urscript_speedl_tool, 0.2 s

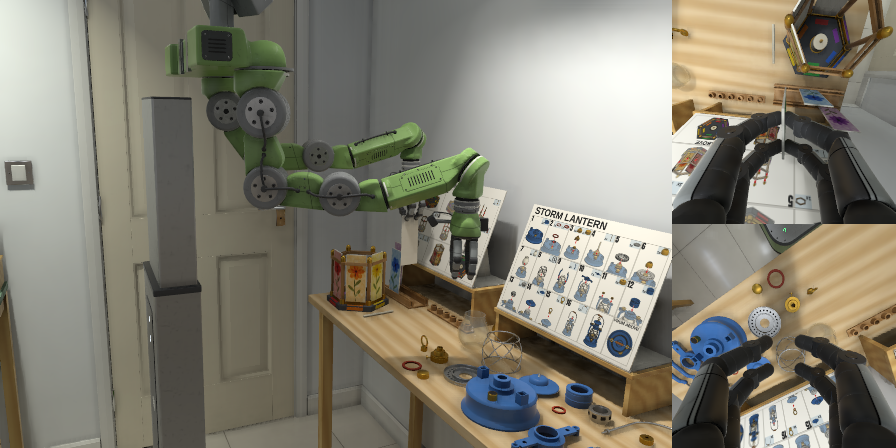R 312 381 1312, 0 100 3, 11 -3 99, 24, tips 19 -20 146, 18 20 146, -18 20 146, -18 -20 146. L 245 334 1777, 2 100 -4, -46 4 89, 0, tips 18 5 146, 18 -7 146, -18 -6 145, -18 6 145. Base. Camera 1431, 0 20 98, 100 -2 0

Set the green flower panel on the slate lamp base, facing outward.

speedl(in_tool([0.002, 0.000, -0.001, 0.00, 0.00, 0.00]), a=5) # right
rq_move(207) # right
set_thumb([0.000, 0.000, 0.000]) # right
set_index([0.000, 0.000, 0.000]) # right
set_middle([0.000, 0.000, 0.000]) # right
set_ring([0.000, 0.000, 0.000]) # right
speedl(in_tool([0.053, 0.042, -0.073, -0.02, 0.08, 1.47]), a=5) # left
rq_move(255) # left
set_thumb([0.000, 0.000, 0.000]) # left
set_index([0.000, 0.000, 0.000]) # left
set_middle([0.000, 0.000, 0.000]) # left
set_ring([0.000, 0.000, 0.000]) # left
set_base([0.000, 0.000, 0.00])
